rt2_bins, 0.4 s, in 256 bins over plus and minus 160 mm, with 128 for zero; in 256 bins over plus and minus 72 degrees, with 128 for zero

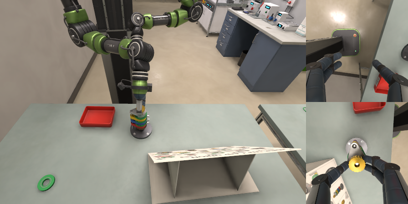R 488 50 1016, -2 0 -100, -97 26 2, 31, tips 0 -26 145, 12 23 146, -12 23 146. L 182 91 1022, 0 0 -100, 99 -12 0, 72, tips 0 45 146, 12 -44 147, -12 -44 147. Base. Camera 919 -17 1482, -68 19 -70, 24 97 4

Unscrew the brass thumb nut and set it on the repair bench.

0 129 128 128 128 128 171 217 128 111 133 128 139 131 128 139 131 128 128 128 128 128 128 108 128 128 128 128 128 128 128 128 128 128 128 128
